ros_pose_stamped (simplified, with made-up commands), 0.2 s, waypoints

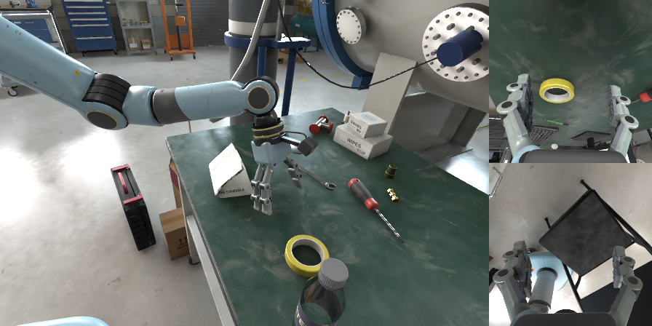R 629 -241 829, 0 0 -100, 0 -100 0, 104. L 595 464 835, 33 -15 -93, 47 88 3, 97. Camera 652 45 1222, -27 77 -58, 94 35 3
right_pose: {position: {x: 0.6286, y: -0.2413, z: 0.8288}, orientation: {x: 1.000, y: 0.000, z: 0.000, w: 0.001}}
right_gripper: {position: 0.1040}
left_pose: {position: {x: 0.5954, y: 0.4645, z: 0.8352}, orientation: {x: 0.242, y: 0.953, z: -0.031, w: 0.181}}
left_gripper: {position: 0.0972}

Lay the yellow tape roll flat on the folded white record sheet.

right_pose: {position: {x: 0.6285, y: -0.2411, z: 0.8287}, orientation: {x: 1.000, y: 0.000, z: 0.000, w: 0.000}}
left_pose: {position: {x: 0.6349, y: 0.4265, z: 0.8437}, orientation: {x: 0.225, y: 0.952, z: -0.041, w: 0.204}}
left_gripper: {position: 0.1040}
